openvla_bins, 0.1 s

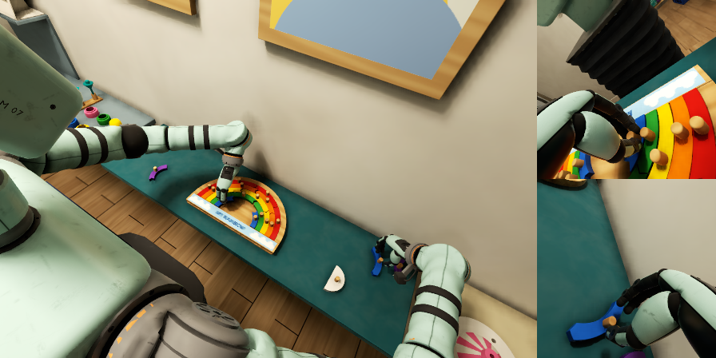R 325 219 719, -8 65 76, -14 -76 63, 26, tips 12 20 105, 20 58 106, 5 59 106. L -143 58 820, -11 69 72, 19 -70 69, 4, tips 12 -31 104, 20 -47 105, 5 -48 105. Base. Camera 707, 8 -65 -76

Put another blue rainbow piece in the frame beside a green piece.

128 128 128 128 128 128 83 128 128 128 128 128 128 128 128 128 128 128 128 128 128 128 0 128 128 128 128 128 128 128 128 128 128 128 128
